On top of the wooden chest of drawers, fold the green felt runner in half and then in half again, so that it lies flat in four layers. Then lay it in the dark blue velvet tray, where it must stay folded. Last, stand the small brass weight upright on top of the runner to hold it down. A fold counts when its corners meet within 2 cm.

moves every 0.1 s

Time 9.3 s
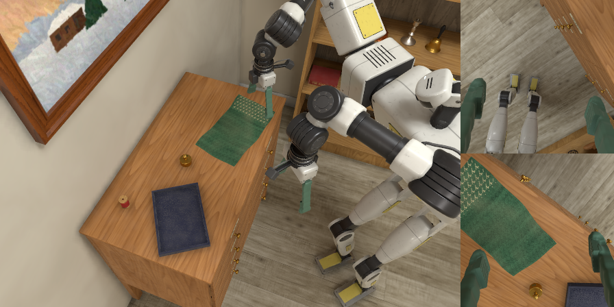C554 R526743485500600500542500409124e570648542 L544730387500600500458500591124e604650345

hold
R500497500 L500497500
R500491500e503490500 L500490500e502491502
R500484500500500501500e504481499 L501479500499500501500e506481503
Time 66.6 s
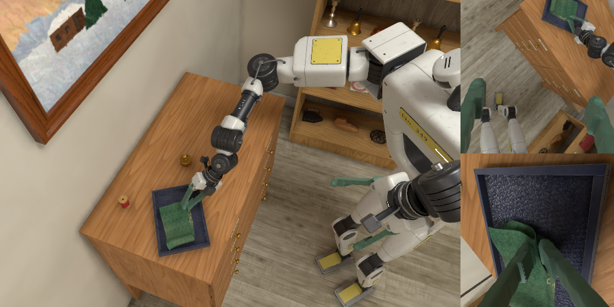C554 R458805413443579476573561530002e528717498 L563679343466589531470459586124e654632289

R504503501
hold
hold
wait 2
R500500501
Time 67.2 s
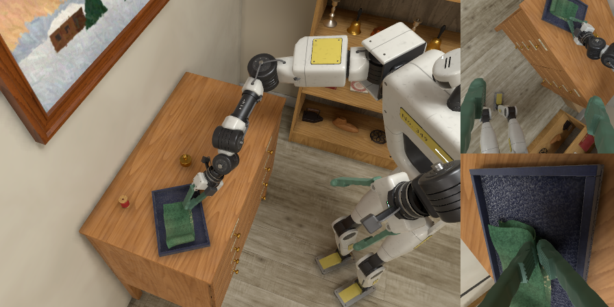C554 R459805413443579476573561530002e528718499 L563679343466589531470459586124e654632289

hold
hold
hold
R500490496
R500480492
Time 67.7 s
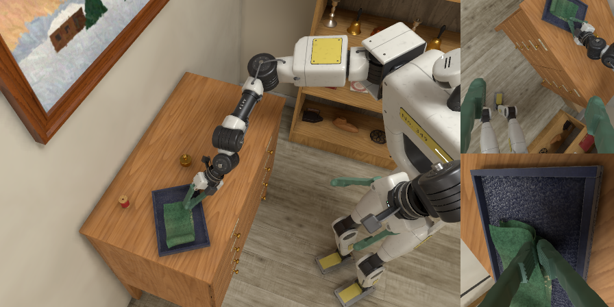C554 R459804413443579476573562530002e528717499 L563679343466589531470459586124e654632289

R499475490e497485492
R499477489501499500500
R496476488504496501500
R494478486507493503500
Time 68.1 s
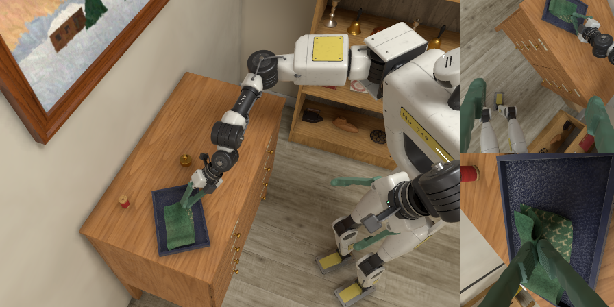C554 R458793408443579476571561534002e527711495 L563679343466589531470459586124e654632289

R490477483510490505500
R489480482513488506500
R489481483512488507500
R491484486510489506500
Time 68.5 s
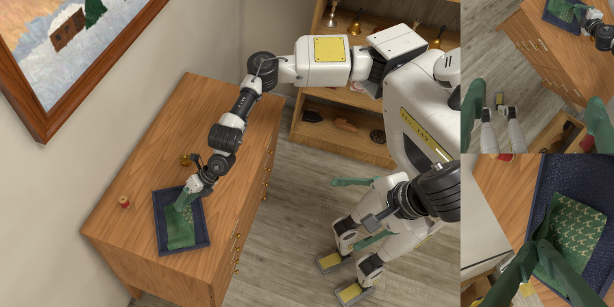C554 R454784401440577480558560555002e526704484 L563679343466589531470459586124e654632289

R495491493506494503500
R498496498502498501500
R499500500
hold
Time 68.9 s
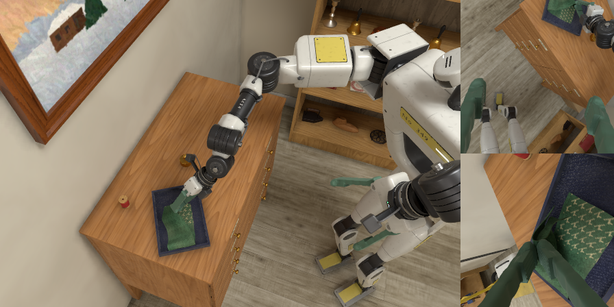C554 R452781399439577480553558561002e526703481 L563679343466589531470459586124e654632289

hold
hold
hold
hold
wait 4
